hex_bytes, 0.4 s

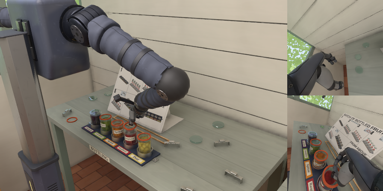R -94 590 1058, -31 94 14, 4 -14 99, 0, tips 17 37 106, 19 52 108, 6 45 62, -10 43 56, -22 42 51. L -439 378 1563, 0 100 0, -37 0 -93, 67, tips 15 -6 124, 24 -87 125, 7 -87 125, -10 -40 66, -21 -39 60. Base. Camera 700, -2 40 92, 100 6 0

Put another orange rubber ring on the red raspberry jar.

7F87E885A81581180AFFF8008008008008008008008008008008008008008008008008008008008008004E0800800800800800800800800800800800800800800800800800800
